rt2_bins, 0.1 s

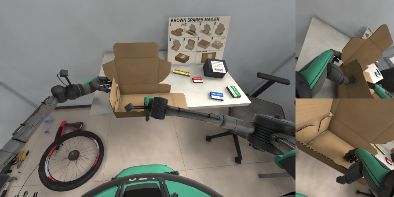R 413 -31 18, -2 10 -99, 100 -2 -3, 65, tips 15 5 125, 21 86 126, 4 83 123, -12 86 122, -28 89 109. L 534 140 103, -10 -96 -26, -98 6 17, 75, tips 15 -7 126, 20 -95 126, 4 -99 126, -12 -96 122, -28 -97 106. Base. Head -5 48. Camera 117 -6 535, 59 -6 -80, -9 -100 1

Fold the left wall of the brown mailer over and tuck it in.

0 128 128 128 128 128 128 109 128 130 128 128 126 128 128 126 128 128 125 128 128 126 128 124 127 128 128 126 130 71 128 128 128 128 128 128 128 129 128 128 129 128 128 129 128 128 128 128 128 128
